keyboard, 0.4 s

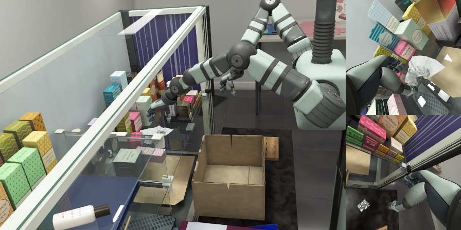R 188 727 1561, 0 100 -1, -58 1 81, 65, tips 13 0 105, 17 78 106, 3 79 106, -11 78 103. L -129 689 1282, -7 100 2, 88 7 -47, 60, tips 12 -3 105, 18 -75 105, 3 -76 105, -10 -76 102. Base. Camera 1093, -5 46 88, 99 11 0

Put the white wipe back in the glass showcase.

L> d63 r4 s52
